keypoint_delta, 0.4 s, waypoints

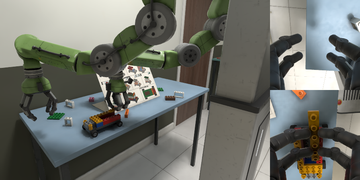R -81 335 740, 0 100 0, 66 0 -75, 10, tips 18 -13 130, 18 12 130, -18 12 130, -18 -11 130. L -371 300 621, 0 100 0, 69 0 73, 45, tips 19 31 147, 18 -30 147, -18 -31 147, -18 30 147. Base. Camera 413, 0 31 95, 100 0 0

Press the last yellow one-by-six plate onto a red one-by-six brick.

R482508476506500493494500507t500502499i500495497m500497498r500505498 L500499500503500503497501497t500501500i500500500m500499500 B500500500
